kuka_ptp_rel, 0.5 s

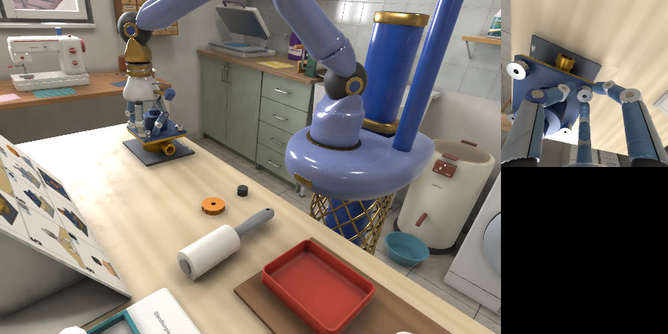R joints 30 39 -6 84 4 58 -30, 499 -298 87, 0 0 -100, 99 -13 0, 31, tips 0 -23 147, 20 12 147, -20 12 146. Torso joints 558. Base. Camera 801 448 410, -60 -64 -48, -75 65 6

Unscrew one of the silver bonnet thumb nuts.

PTP_REL {A1 -4.04, A2 0.52, A3 -6.09, A4 0.04, A5 4.61, A6 0.19, A7 24.92}
GRIP(31.3)
